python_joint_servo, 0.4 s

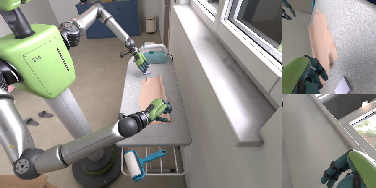R joints 57 26 -62 79 100 -24 -65, 675 38 1017, 54 46 -70, 9 80 59, 24, tips 11 9 125, 23 49 124, 6 49 123, -10 43 56, -22 42 51. L joints 57 101 -93 117 112 -10 -84, 405 451 911, 48 25 -84, -48 88 -2, 17, tips 17 -24 107, 17 -70 108, 6 -44 74, -10 -40 66, -21 -39 60. Camera 770 -387 1547, -33 64 -69, 92 38 -8
right.servo_j([1.003, 0.448, -1.075, 1.386, 1.749, -0.414, -1.141])
right.gripper.move(0.024)
right.move_thumb(0.011, 0.009, 0.125)
right.move_index(0.023, 0.049, 0.124)
right.move_middle(0.006, 0.049, 0.123)
right.move_ring(-0.010, 0.043, 0.056)
right.move_little(-0.022, 0.042, 0.051)
left.servo_j([0.999, 1.771, -1.615, 2.048, 1.952, -0.166, -1.464])
left.gripper.move(0.017)
left.move_thumb(0.017, -0.024, 0.107)
left.move_index(0.017, -0.070, 0.108)
left.move_middle(0.006, -0.044, 0.074)
left.move_ring(-0.010, -0.040, 0.066)
left.move_little(-0.021, -0.039, 0.060)

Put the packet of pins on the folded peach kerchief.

right.gripper.move(0.025)
right.move_thumb(0.011, 0.009, 0.124)
right.move_index(0.022, 0.050, 0.124)
right.move_middle(0.006, 0.048, 0.123)
right.move_ring(-0.010, 0.044, 0.055)
right.move_little(-0.021, 0.042, 0.051)
left.servo_j([1.050, 1.720, -1.564, 1.921, 2.104, -0.478, -1.433])
left.gripper.move(0.026)
left.move_thumb(0.016, -0.019, 0.106)
left.move_index(0.016, -0.076, 0.108)
